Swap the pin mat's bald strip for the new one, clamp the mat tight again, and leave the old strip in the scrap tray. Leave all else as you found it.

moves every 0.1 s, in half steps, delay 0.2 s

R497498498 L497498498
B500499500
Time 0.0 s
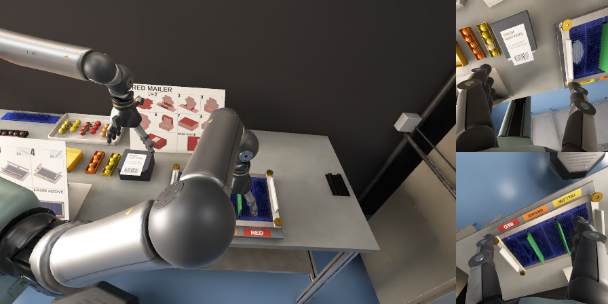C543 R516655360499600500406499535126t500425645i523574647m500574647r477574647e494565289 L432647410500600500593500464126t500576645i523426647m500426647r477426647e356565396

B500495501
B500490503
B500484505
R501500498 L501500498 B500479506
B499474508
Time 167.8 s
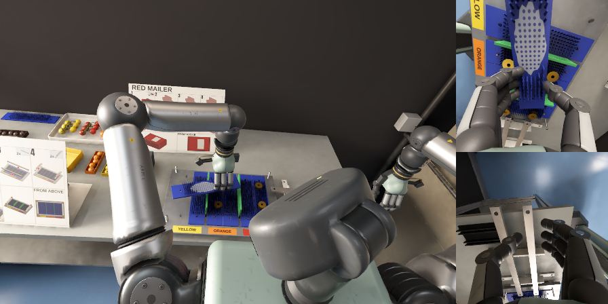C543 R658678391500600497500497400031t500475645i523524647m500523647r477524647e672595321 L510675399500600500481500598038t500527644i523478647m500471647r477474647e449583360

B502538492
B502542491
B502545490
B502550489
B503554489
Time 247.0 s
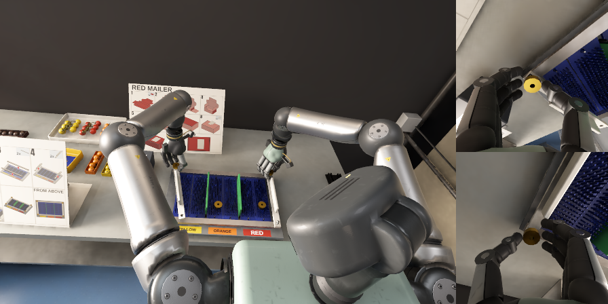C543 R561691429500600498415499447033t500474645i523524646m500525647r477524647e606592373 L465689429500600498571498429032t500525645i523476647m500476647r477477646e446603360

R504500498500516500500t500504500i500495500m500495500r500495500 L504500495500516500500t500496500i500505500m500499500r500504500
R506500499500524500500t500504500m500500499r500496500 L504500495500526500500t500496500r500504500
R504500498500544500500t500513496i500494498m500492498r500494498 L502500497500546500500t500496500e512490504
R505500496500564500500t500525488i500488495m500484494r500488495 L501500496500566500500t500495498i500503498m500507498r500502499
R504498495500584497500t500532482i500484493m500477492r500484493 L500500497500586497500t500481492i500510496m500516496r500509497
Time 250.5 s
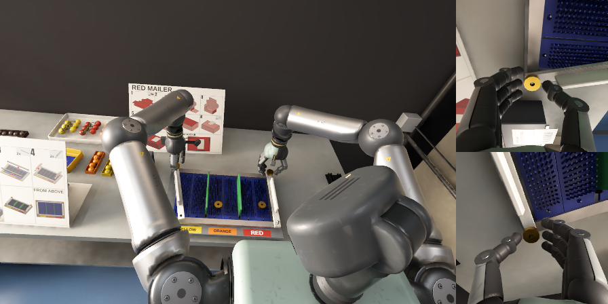C543 R561690429500600497401501513034t500473645i523524647m500525647r477524647e606592373 L465687429501600497509497400033t500527645i523477647m500476646r477476646e449599360

R502504497499426502500e493508502 L502504494500424503500
R500508497500454503500 L498508496502452501500
R502506497500478500500 L501504498500478500500
hold
L502500497
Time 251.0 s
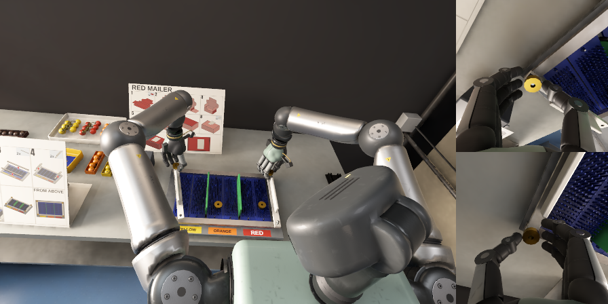C543 R561691429500600497415498448033t500474645i523524647m500524647r477524647e607592373 L465689429500600497571498429033t500526645i523476647m500476646r477476646e447602361

hold
hold
R502498497500504500500t500503500i500497500m500497500r500497500 L502498497502504501500i500503500m500502500r500502500
R504500498500506500500t500505500i500495500m500495500r500495500 L504498495502508501500i500505500m500504500r500504500
R503500500502508501500i500495500m500495500r500495500 L504498495500510500500i500505500m500504500r500504500
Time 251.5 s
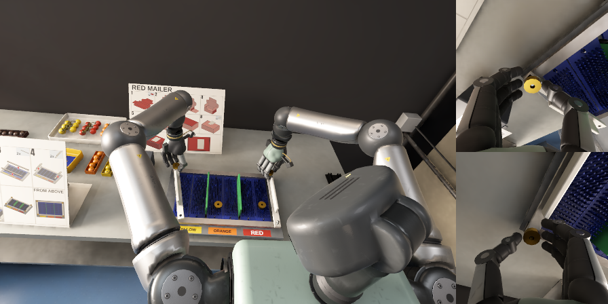C543 R562691429501600497415499447033t500474645i523524647m500524647r477524647e606592373 L465689429500600497571497430033t500526645i523476647m500476646r477476646e447602361

R503498500502510501500t500505500i500495500m500495500r500495500 L504498495500510500500i500505500m500504500r500504500
R506498499500516500500t500505500i500496500m500500499r500496500 L504498495500514500500i500505500m500499500r500504500
R507498498500524500500t500507498i500497499m500495498r500497499 L502498494500524500500t500499500i500501500m500501500r500501500
R505500496500544500500t500520491i500490496m500486495r500490496 L502498494500544497500t500490497i500504498m500506498r500503499e510488503
R504500495500566497500t500530483i500484493m500478492r500484493 L502498497500566497500t500477491i500510496m500513496r500509497
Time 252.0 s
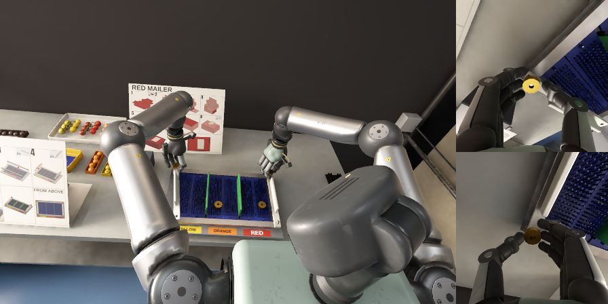C543 R562691429500600497411499455025t500479645i523518647m500522647r477518647e607593373 L465689429500600497564498423031t500526645i523482647m500478647r477481646e447602360

R502498494500584497500m500478492 L501496498500584497500t500466483i500516493m500521493r500516494
R499498494501596498500t500527486m500475492e498524509 L504496498501598496500t500468482i500515494m500523492r500516494
R496498495501602498500t500524489i500497500r500497500e496516505 L504496501501604496500t500469482i500512495m500527490r500513495
R495496496500604497500t500521490i500501501m500475492r500501501e492508501 L503496502499606494500t500470484i500509497m500529490r500507498
R495498496500604497500t500519491i500503502m500476492r500502502e484502501 L506496502499606494500t500473486m500528490r500502500
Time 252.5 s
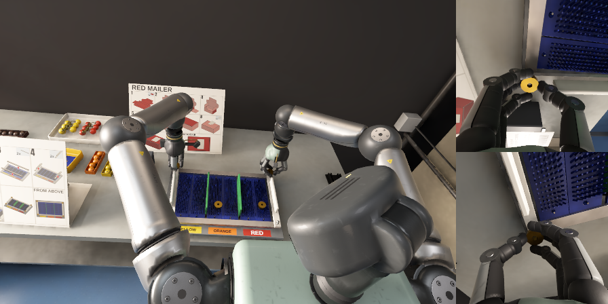C543 R563691429500600497405501530022t500485643i523502640m500524647r477502640e610598375 L464689428500600497493497400022t500516642i523493642m500476647r477497641e448598360

R495498496500606497500t500516493i500504502m500481495r500504502e484500501 L506496502499608494500t500475487i500507497m500528490r500498501e517494508
R497498498500602497500t500514494i500505502m500483495r500505502e486504502 L507496500498604496500t500478489i500506498m500525491r500496502e514506511
R496498499500604497500t500512495i500504502m500485496r500505502 L507496500500606497500t500481491i500504498m500521493r500495502
R496498499501606496500t500511496i500504502e489520504 L508496499500606497500t500483492i500503499m500522493r500495502e513504510
R498498499500598497500t500511496m500484495r500503501e488510503 L508496499498600496500t500484493m500523493e510514510
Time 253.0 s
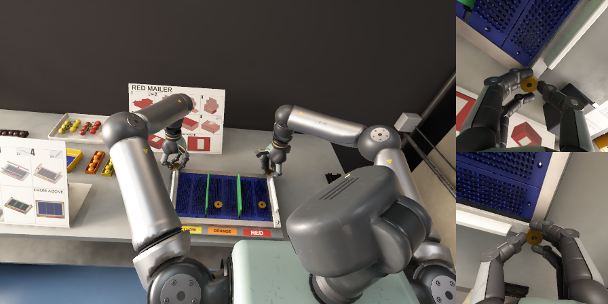C543 R562691428500600496472503596022t500483644i523506643m500523647r477506643e610598375 L464689429500600497413499451022t500516643i523493644m500476647r477499641e450595360

R498498499501560498500 L508496496498560496500t500485493i500503499m500522493
Rm500485496 L506496495500522500500t500485494r500498501
Ri500501500 Lm500521493
Rt500511496 Li500502499
Rt500508497m500489497 Lt500488495m500516495
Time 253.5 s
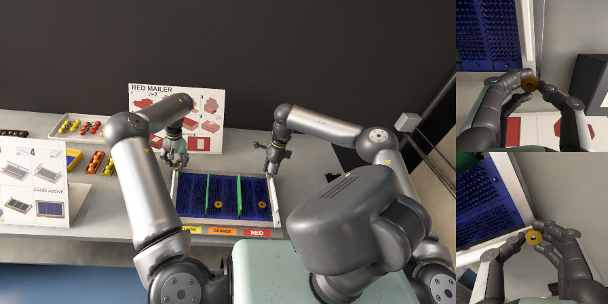C543 R561691428501600497529503596023t500482645i523509644m500522647r477509644e610600375 L464689430500600497400500507023t500517643i523492644m500476647r477494642e450595360

R501498498t500503499m500496499 L505496494500498500500t500496499i500501500m500505499
R502496501499494502500t500499500m500501500 L506496492500494500500t500500499i500499500m500499500
R502494501499490502500r500501500 L508494493499490502500t500501500
R502494501502484501500i500501500m500501500r500502500 L508492493499484502500i500498500m500499500r500499500
R503492500502464501500t500500499i500502500m500502500r500502500 L508490496499464502500i500498500m500499500r500498500
R503492500500442503500t500499499i500504500m500504500r500504500e484484495 L507492498499442502500t500501499i500496500m500497500r500496500
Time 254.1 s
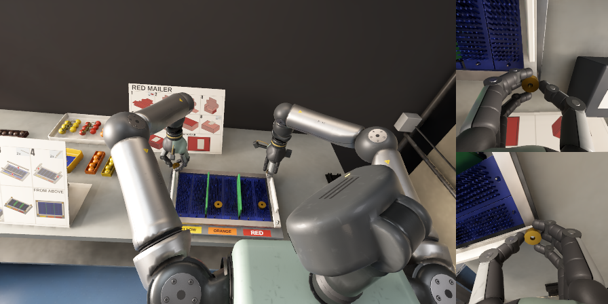C543 R561691429500600496525504597026t500479645i523510644m500523647r477510644e609600375 L465689429500600497400500502028t500520644i523492644m500475648r477494643e450595360

R503494500500420503500t500495499i500509501m500505500r500509501e482480494 L506494499500420503500t500504499i500491501m500496499r500490501
R504496498500404503500t500495500i500511502m500503500r500511502 L504496498502404504500t500506500i500488502m500498499r500487503
R502498497500398503500t500496500i500510502m500500499r500509502 L502498497501398506500t500506500i500489502m500501499r500488503e502514507
R502500497498398503500t500498500m500498499r500506501 L500498497499398504500t500504501m500503500r500491503e508506506
R502498497498398503500t500501500m500497500r500504501e487494497 L501498498499398504500t500501501i500496501m500503500e509504504
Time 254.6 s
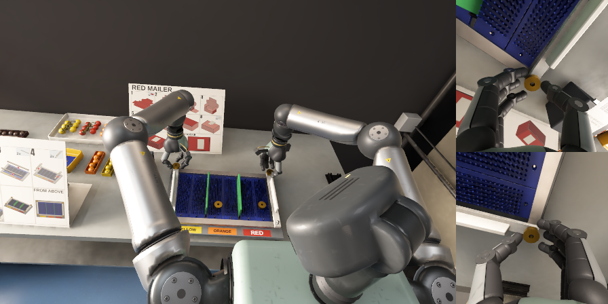C543 R561690429500600497466503594035t500475645i523517645m500527647r477517645e608595374 L465688429500600497416498446035t500524644i523484645m500472647r477485644e449599361

R501498496500396503500t500501500i500502500m500498500e494504501 L500498497501396506500t500499501e506502505
R501498496500398503500e498506503 L501498496501398506500e506502502
R502500497499398504500e496506502 L501498496501396506500i500499500m500501500r500499500
R502500497499396504500e494504501 L502498497502396504500e504508505
R502500497500402503500e494506501 L501500496502402504500e504504505
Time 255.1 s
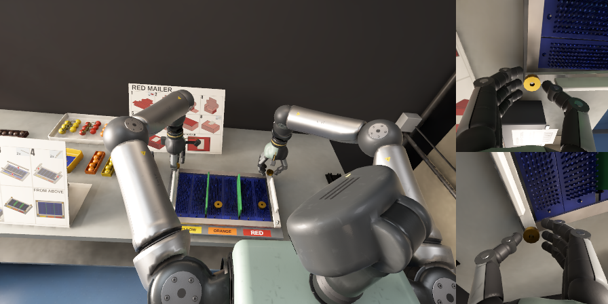C543 R561690429500600497401501514033t500474645i523524646m500525647r477524646e606592373 L465688429500600496509496400034t500526645i523477646m500475647r477477647e449599361

R502504497500426503500 L501502496500426503500
R502506497502454501500 L502506497500454503500
R502504497500476500500e492510504 L501506498499476502500
L502500497500492500500
L502498497
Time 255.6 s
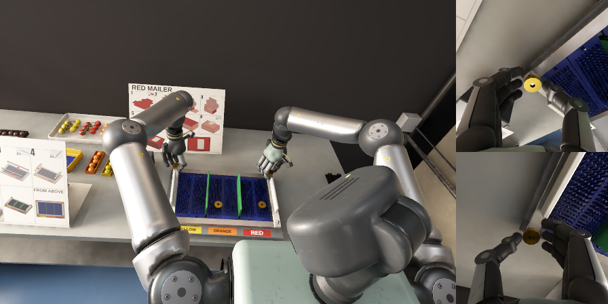C543 R561691429500600497415498447033t500474645i523524646m500525647r477524646e606592373 L465689429500600496570498429033t500526645i523476646m500476647r477476647e448601361

hold
R502500497
hold
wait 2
R502500497
hold
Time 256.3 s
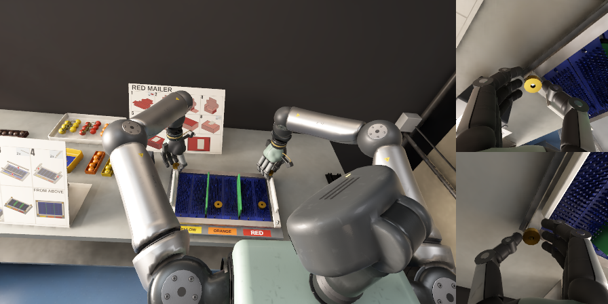C543 R561691429500600496415498447033t500474645i523524646m500525647r477524646e606593373 L465689429500600496571497430033t500526645i523476646m500476647r477476647e448601361

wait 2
R504498498500502500500t500503500i500497500m500496500r500497500 L504498495500504500500t500496500i500503500m500504500r500504500
R504498498500506500500t500505500i500496500m500495500r500495500 L504498495500508500500t500495500i500504500m500505500r500505500
R504498498500510500500i500496500m500495500 L504498495500510500500t500495500i500504500m500505500r500505500
R504498498500510500500t500505500i500496500m500495500r500495500 L504498495500510500500t500497500i500504500m500501500r500505500
R506498499500514500500t500505500i500496500m500499500r500495500 L504498495500514500500t500500499i500504501r500504500
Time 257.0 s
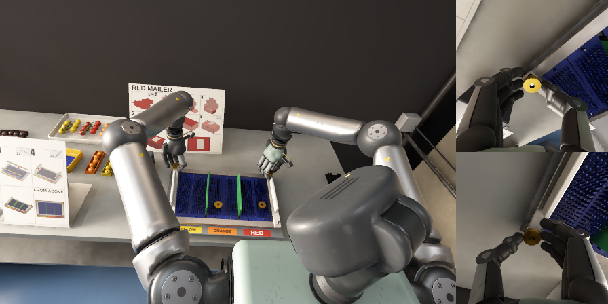C543 R562691429500600496414498450027t500477645i523521646m500521647r477521646e606593373 L465689429500600496569497427028t500523645i523479646m500478647r477479647e448601361

R506500499501524498500t500499500i500496500 L504498495501524498500t500499499i500501500m500502499r500500499
R504500498501544498500t500513495i500495498m500490497r500494498 L504498495500544497500t500485495i500506498m500510497r500506498
R504498495501566498500t500525488i500489496m500482494r500489495 L502498497500566497500t500472487i500512495m500518494r500513495e515486504
R504498495501586498500t500533482i500485494m500477491r500485493 L504496498500586497500t500464479i500518492m500524491r500519492
R501498496500596497500t500529484i500489495r500489495e498522506 L501496498501596496500t500471484i500511495m500522492r500512495
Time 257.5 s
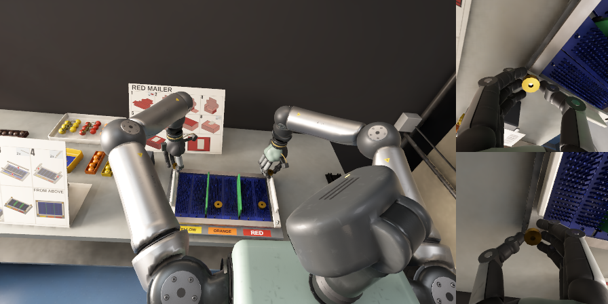C543 R562692429500600497403500476024t500480644i523515645m500522647r477514646e607595374 L465689428500600496545496411024t500518644i523484646m500477647r477485646e448600360

R496498495500602497500t500526486i500493498m500474491r500494498e490510503 L500496503499602494500t500471484i500506498m500528490r500507497
R494496495500604497500t500521490i500499501m500474492r500500501e489502501 L501496506499604494500t500476487i500496503r500500501
R494496498500602497500t500519492i500502502m500477493r500502502e489504501 L504494505500604493500t500479490i500493504m500523493r500498502e514494505
R496498499501604496500t500516493i500504502m500480494r500504502e486506502 L505494504500606493500t500482492i500492504m500521494r500496503e508506506
R496498499501604496500t500514494i500505502m500482495r500504502e484502501 L505496504499606494500t500485493m500519495r500495502
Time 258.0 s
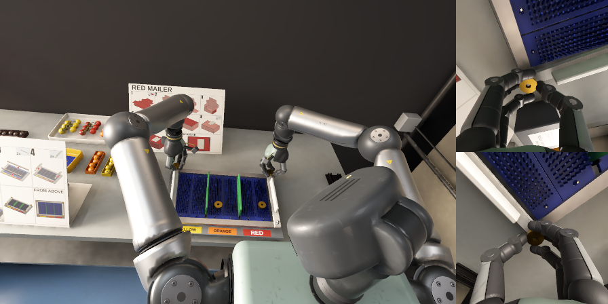C543 R563692428500600496423502564022t500484643i523503641m500524647r477502641e610598375 L464689428500600496456496411022t500514643i523496642m500475647r477499640e451595360

R497498498500604497500t500512495i500505502m500484496r500505502 L508496503499606494500t500488495m500518495r500495502e514506511
R498498499500604497500t500510496i500505502m500486496r500505502 L509496502501604496500t500491496m500517496r500495502e508508509
R498498499500598497500t500509496i500504501e486516505 L508496499501600496500t500491496e508504509
R500498500500560497500t500509497m500485496r500503501 L507496498500562497500t500492497i500498500m500517495r500497501
R501498498t500511496m500485496
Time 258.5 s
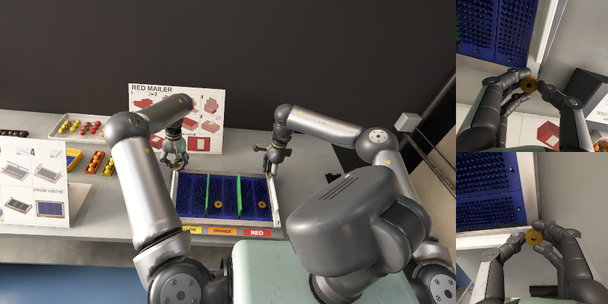C543 R561692428500600496512504599023t500482644i523509644m500523647r477508644e610600376 L464689429500600496401500489023t500516644i523489645m500475648r477493644e451595360

Rt500514495i500499500m500484496r500499500 Li500499500m500515496
Rt500515494m500484495 Lt500489496i500501500m500515495
Rt500511496m500488497 Lt500491497i500501500m500511497
R501498498t500504499i500501500m500496499r500501500 Lt500497499m500504499
R503496500502496501500t500499500m500500499 L506496495499496502500t500501500i500499500m500499500
R503494500502490501500t500499500i500502500m500501500r500502500 L506494495499490502500i500498500r500499500
